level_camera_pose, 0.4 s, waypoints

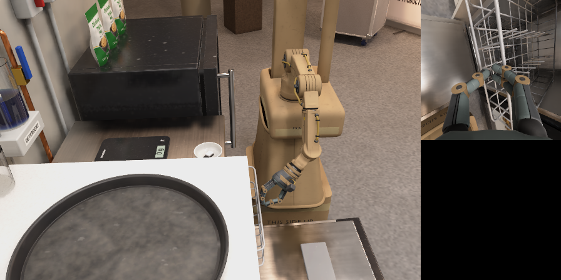R 133 916 923, -67 68 -30, -74 -66 14, 3, tips 0 -9 122, 10 8 123, -10 8 123. Camera 1413, -3 57 82, 100 6 0
R533729481433568470426434514003t500500500i500500500m500500500

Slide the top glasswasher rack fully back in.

R506729481432567471428433515004t500499501i500500501m500502501
